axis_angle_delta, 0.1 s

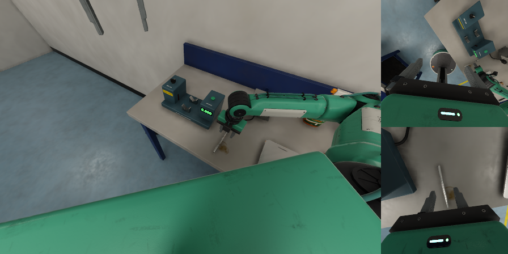R 405 -258 75, 4 -5 -100, -75 -66 1, 46. L 577 77 472, 0 0 -100, 0 -100 0, 110. Camera 125 -16 609, 54 -12 -83, -21 -98 0

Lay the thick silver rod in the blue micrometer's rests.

right position: -0.3 0.8 0.0; rotation: 0.72 0.69 -0.07 3.4
left position: 0.0 0.0 0.0; rotation: -0.83 -0.33 0.45 0.1
